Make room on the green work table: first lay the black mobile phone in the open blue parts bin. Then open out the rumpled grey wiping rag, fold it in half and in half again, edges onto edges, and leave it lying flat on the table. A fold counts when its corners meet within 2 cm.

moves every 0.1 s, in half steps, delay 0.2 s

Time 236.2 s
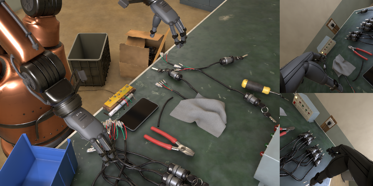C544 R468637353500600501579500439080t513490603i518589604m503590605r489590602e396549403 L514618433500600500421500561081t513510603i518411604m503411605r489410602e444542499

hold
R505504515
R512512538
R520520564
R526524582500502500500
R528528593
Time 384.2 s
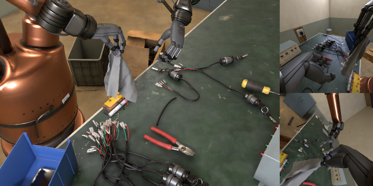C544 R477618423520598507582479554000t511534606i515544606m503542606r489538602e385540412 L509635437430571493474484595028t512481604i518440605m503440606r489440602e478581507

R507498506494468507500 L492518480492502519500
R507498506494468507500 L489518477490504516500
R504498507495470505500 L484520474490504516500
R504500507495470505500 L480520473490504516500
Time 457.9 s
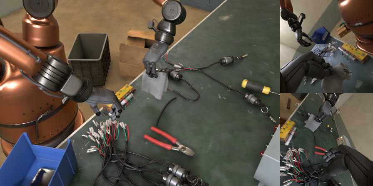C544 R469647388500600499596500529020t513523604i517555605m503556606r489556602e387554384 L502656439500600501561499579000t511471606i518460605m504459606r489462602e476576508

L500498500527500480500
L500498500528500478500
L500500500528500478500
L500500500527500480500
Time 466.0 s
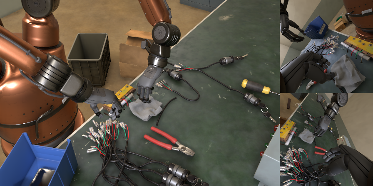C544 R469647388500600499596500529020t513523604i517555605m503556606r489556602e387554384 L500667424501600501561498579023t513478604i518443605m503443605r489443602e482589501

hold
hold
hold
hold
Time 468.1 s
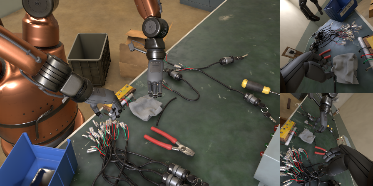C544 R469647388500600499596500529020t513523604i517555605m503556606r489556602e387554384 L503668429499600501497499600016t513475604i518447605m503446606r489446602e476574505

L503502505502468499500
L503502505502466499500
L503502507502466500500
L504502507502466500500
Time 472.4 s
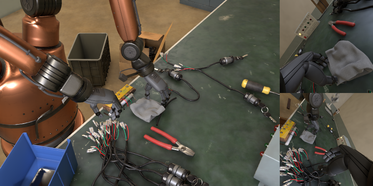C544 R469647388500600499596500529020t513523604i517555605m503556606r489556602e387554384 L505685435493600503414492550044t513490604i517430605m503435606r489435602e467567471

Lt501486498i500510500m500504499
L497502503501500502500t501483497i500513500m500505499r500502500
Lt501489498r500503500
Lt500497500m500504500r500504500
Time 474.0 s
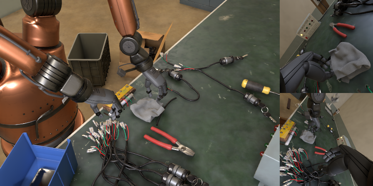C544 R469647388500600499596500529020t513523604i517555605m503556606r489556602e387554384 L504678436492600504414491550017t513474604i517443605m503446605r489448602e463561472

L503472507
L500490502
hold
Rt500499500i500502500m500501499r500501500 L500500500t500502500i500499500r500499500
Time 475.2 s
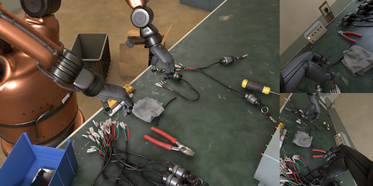C544 R478650395500600500599500512029t513518604i518560605m503561605r489561602e397554394 L512663447486598486419497559026t513480604i517442605m503442605r489441602e465559507

R543516537500526498500 L521462532476508515500
R548520540500528498500 L518462527475510521500e499542574
R553526545500528500500 L516462526474510523500
R555530548498530500500 L515460524474508525500
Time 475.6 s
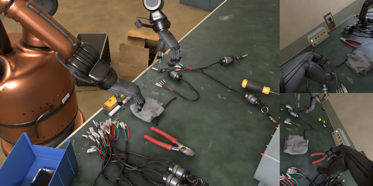C544 R488654403501600500600499493029t513518604i518560605m503561605r489561602e407556409 L516654454474592471424498564026t513480604i517442605m503442605r489441602e465567527

R556536550498530500500 L513458524474508525500
R558540550498528500500 L513458522474510523500
R555540548500526500500 L514462520474510523500
R549536544500524498500 L512464519477508521500
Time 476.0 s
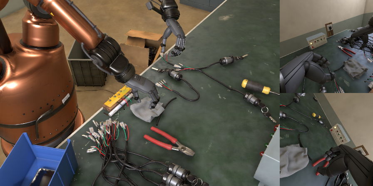C544 R500662413501600500596499471029t513518604i518560605m503561605r489561602e419568435 L519645459456579457429499570026t513480604i517442605m503442605r489441602e465575535

R539530536499520498500 L509470516481506518500
R527520525498514500500 L506478512487504513500
R514510511 L501488504492504506500
R503504503 L500496500
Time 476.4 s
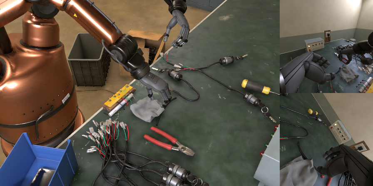C544 R509668421501600499591499458029t513518604i518560605m503561605r489561602e423584453 L520638462444566449432500573026t513480604i517442605m503442605r489441602e467581537

hold
hold
R498512501500510498500
R497524503500520498500
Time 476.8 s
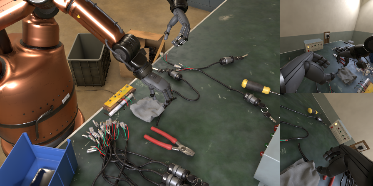C544 R509668422501600499590499457029t513518604i518560605m503561605r489561602e423585453 L520637462443564449433500574026t513480604i517442605m503442605r489441602e468582537

R497530505500524500500
R497530505500522500500
R497530503
R498530501500504500500
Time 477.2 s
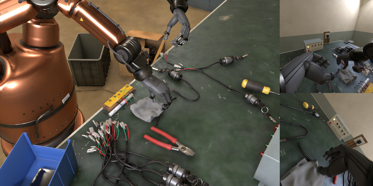C544 R509674423502600499582498443029t513518604i518560605m503561605r489561602e423595461 L520638462443564449433500574026t513480604i517442605m503442605r489441602e468582537

R498530500
R500524500
R500514500
hold
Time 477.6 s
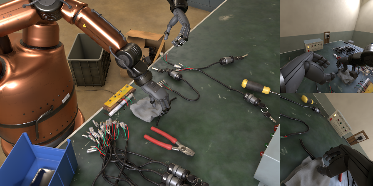C544 R509681423501600499581498442029t513518604i518560605m503561605r489561602e424599461 L520638462443564449433500574026t513480604i517442605m503442605r489441602e468582537

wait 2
Rt500505500i500496500m500495500r500495500
hold
Rt500505500i500496500m500494500r500495500
Rt500504500i500496500m500494500r500495500
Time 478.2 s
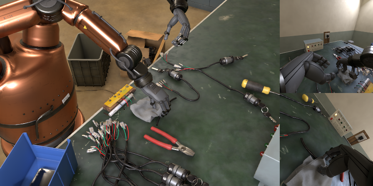C544 R509681423501600499581498442026t513520604i518558605m503559606r489559602e424600461 L520638462443564449433500574026t513480604i517442605m503442605r489441602e468582537

Rt500504500i500496500m500494500r500495500
Rt500504500i500496500m500494500r500495500
Rt500504500i500496500m500494500r500495500
Rt500504500i500496500m500494499r500495500
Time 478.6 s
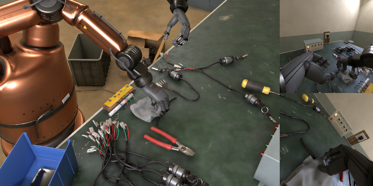C544 R509681423501600499581498442015t513525604i517554605m503552606r489553602e424600461 L520638462443564449433500574026t513480604i517442605m503442605r489441602e468582537

Rt500504500i500496500m500494499r500495500
Rt500504500i500496500m500494500r500495500
Rt500505500i500495500r500495500
Rt500505500i500495500m500495500r500494500
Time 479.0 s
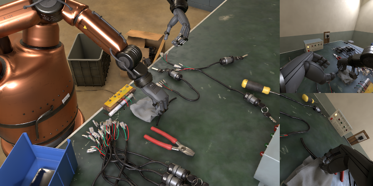C544 R509681423501600499581498442004t513530605i517549605m503545605r489547602e424600461 L520638462443564449433500574026t513480604i517442605m503442605r489441602e468582537

Rt500505500i500495500m500495500r500494500
Rt500506499i500494499r500495500
Rt500508499i500493499
Rt500504499i500493498
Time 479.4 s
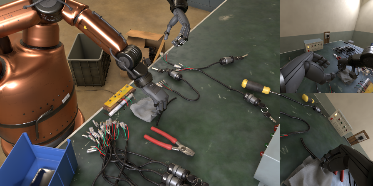C544 R509681423501600499581498442000t513532605i518546606m503541607r489540603e424600461 L520638462443564449433500574026t513480604i517442605m503442605r489441602e468582537

Rt500508498i499496499m501496498
Rt501516495i499492497m501495497
Rt502522492i498489496m501493496
R498492501t502524491i499488495
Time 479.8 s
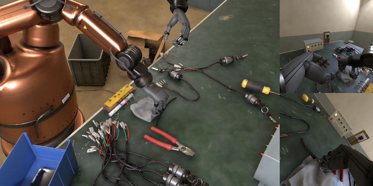C544 R509681423501600499581498442000t513531606i518543606m503540607r489538602e424600461 L520638462443564449433500574026t513480604i517442605m503442605r489441602e468582537

R495476503t502523491
R493458504i499487495
R488444506e483466519
R487434505e479460520
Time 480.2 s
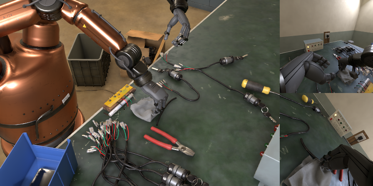C544 R508678423502600499581498442000t513534606i520543606m503540607r489538602e423596462 L521638462443564449433500574026t513480604i517442605m503442605r489441602e468582537

R485428505498500500500e478452515
R483428502e477448509
R483428502500498500500e476448505
R482428500500494500500e475446500
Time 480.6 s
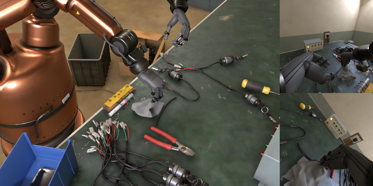C544 R505664424502600499581498442000t512534606i518543606m503540607r489538602e418586465 L520637462443564449433500574026t513480604i517442605m503442605r489441602e468582537

R480428497500490502500
R481428495500488502500
R479428493500488500500
R478430489500488500500
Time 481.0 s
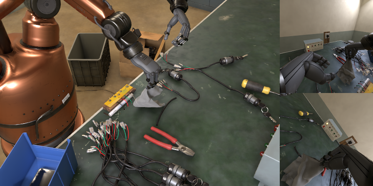C544 R500647424502600499585498447000t512534606i518543606m503540607r489538602e413573464 L520637462443564449433500574026t513480604i517442605m503442605r489441602e468582537

R478430487500488500500
R477432484500490500500
R475432482500492500500
R474434480500492502500e469460485
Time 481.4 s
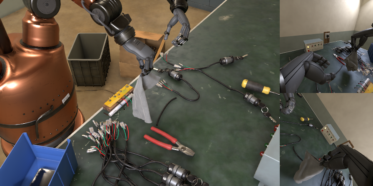C544 R496634422502600499589498454000t512534606i518543606m503540607r489538602e406561459 L520638462443564449433500574026t513480604i517442605m503442605r489441602e468582537

R474436478500492502500e471464485
R476444478500494500500
R481454483500494500500
R486468489
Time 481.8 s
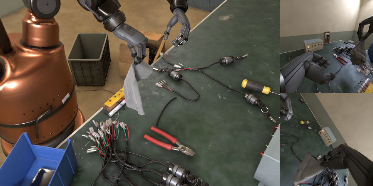C544 R491620417502600499591498459000t512534606i518543606m503540607r489538602e399552455 L520637462443564449433500574026t513480604i517442605m503442605r489441602e468582537

hold
hold
R500500500
hold
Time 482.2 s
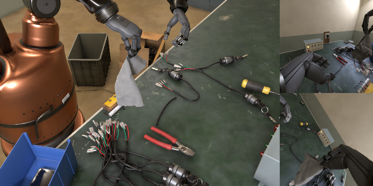C544 R489615415502600499592498461000t512534606i518543606m503540607r489538602e397550454 L520638462443564449433500574026t513480604i517442605m503442605r489441602e468582537

hold
hold
hold
hold
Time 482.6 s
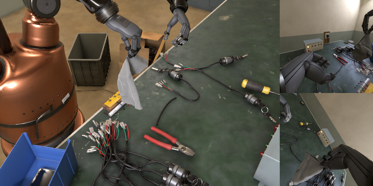C544 R489615415502600499592498461000t512534606i518543606m503540607r489538602e397550454 L520637462443564449433500574026t513480604i517442605m503442605r489441602e468582537

hold
hold
hold
hold
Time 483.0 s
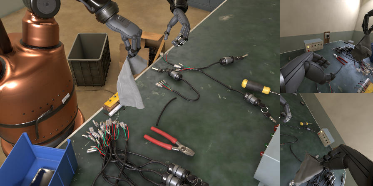C544 R489615415502600499592498461000t512534606i518543606m503540607r489538602e397550454 L520637462443564449433500574026t513480604i517442605m503442605r489441602e468582537

hold
hold
hold
hold
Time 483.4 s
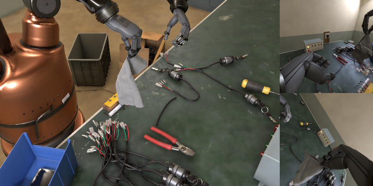C544 R489615415502600499592498461000t512534606i518543606m503540607r489538602e397550454 L520637462443564449433500574026t513480604i517442605m503442605r489441602e468582537

hold
hold
hold
hold
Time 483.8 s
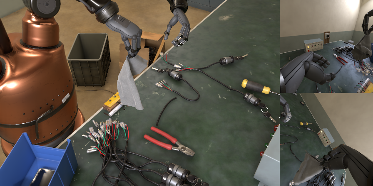C544 R489615415502600499592498461000t512534606i518543606m503540607r489538602e397550454 L520637462443564449433500574026t513480604i517442605m503442605r489441602e468582537

hold
hold
hold
hold
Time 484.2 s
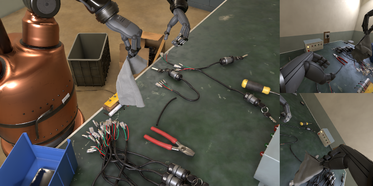C544 R489615415502600499592498461000t512534606i518543606m503540607r489538602e397550454 L520637462443564449433500574026t513480604i517442605m503442605r489441602e468582537

hold
hold
hold
hold
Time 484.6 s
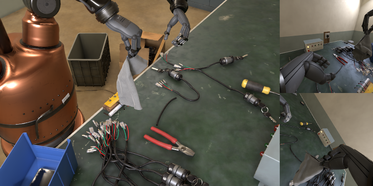C544 R489615415502600499592498461000t512534606i518543606m503540607r489538602e397550454 L520637462443564449433500574026t513480604i517442605m503442605r489441602e468582537

hold
hold
hold
hold
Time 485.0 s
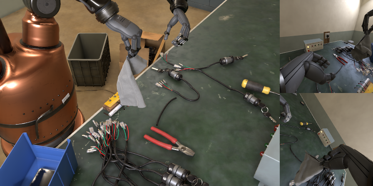C544 R489615415502600499592498461000t512534606i518543606m503540607r489538602e397550454 L520637462443564449433500574026t513480604i517442605m503442605r489441602e468582537

hold
hold
hold
hold
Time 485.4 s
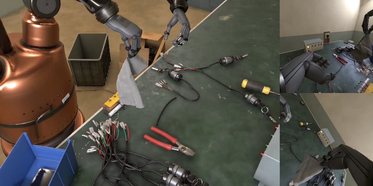C544 R489615415502600499592498461000t512534606i518543606m503540607r489538602e397550454 L520637462443564449433500574026t513480604i517442605m503442605r489441602e468582537

hold
L498498500i500499500m500499500r500499500
R500500498500494500500 L495496497499504494500
R502500499500488500500 L491492494499508485500
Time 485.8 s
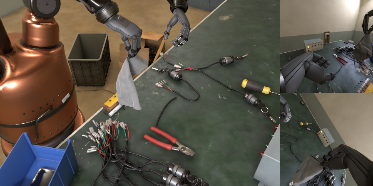C544 R489615415502600499592498461000t512534606i518543606m503540607r489538602e397550454 L520637462443564449433500574026t513480604i517442605m503442605r489441602e468581537

R502500499500484500500 L488488491499514477500
R504500499500482498500 L486486491498516473500
R504502499500480498500 L484486490498518473500
R504502499500476500500 L482486488498518473500
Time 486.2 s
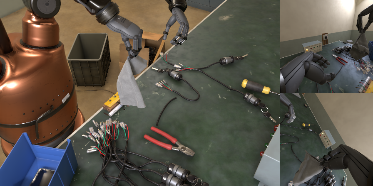C544 R489615415502600499595498470000t512534606i518543606m503540607r489538602e397548448 L519636461448571452439509579027t513480604i517441605m503441605r489440602e466580538

R505502497500476500500 L482486488499518471500
R505502497500476500500 L484484490499518471500
R504502499500476500500 L482484490497518470500
R504502499502476500500 L482486488497518470500
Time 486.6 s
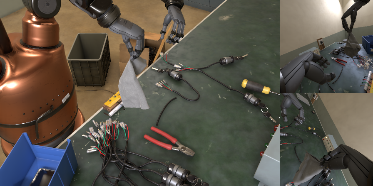C544 R490616415502600499599498487000t512534606i518543606m503540607r489538602e397546439 L515633459458581458453521586027t513480604i517441605m503441605r489440602e464577539

R504502499502476500500 L484488488499518471500
R504502499500476500500 L482486488499520471500
R504504499500476500500e506506473 L482486490499518471500
R504502499502476500500 L484488490499518471500
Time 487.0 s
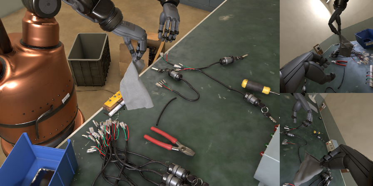C544 R492616415502600500600498505000t512534606i518543606m503540607r489538602e398545430 L512631456472588461472531591027t513480604i517441605m503441605r489440602e462576540

R504502499502476500500 L482488490498518473500
R505502497500476500500 L482488488498518473500
R504502499500476500500 L482488488499518471500
R504502499500476500500 L482488488497520470500
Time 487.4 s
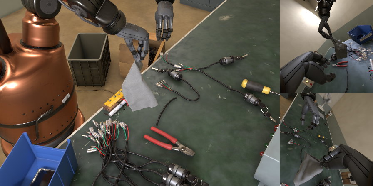C544 R493617414502600501597498523000t512534606i518543606m503540607r489538602e400547424 L509628454486592463491536593027t513480604i517441605m503441605r489440602e460575542

R504502499500476500500 L484492488497518470500
R504502499500476500500 L484492488499518471500
R502504499502478500500 L482492488498518473500
R502504499502478500500 L482492488498518473500
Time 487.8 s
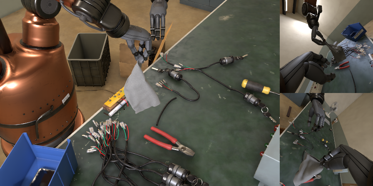C544 R494617414502600501592498540000t512534606i518543606m503540607r489538602e402549419 L506626451502593462512537592027t513480604i517441605m503441605r489440602e459574543

R504502499500476500500 L483492486499518471500
R504502499500476500500 L481492483499518471500
R504504499500476500500 L478492480497518470500
R506504499500476500500 L473492475499518471500
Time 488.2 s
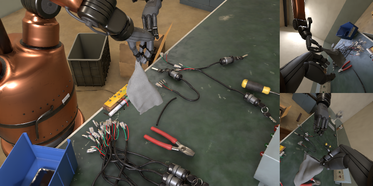C544 R495618414501600501583498556000t512534606i518543606m503540607r489538602e405553415 L503624448516590460532533589027t513480604i517441605m503441605r489440602e458574544

R509504498500476500500 L472494471499518471500
R509506498500476500500 L471494467499520471500
R509506496500476500500 L471496467498520473500
R509504498502476500500 L471498465496518472500
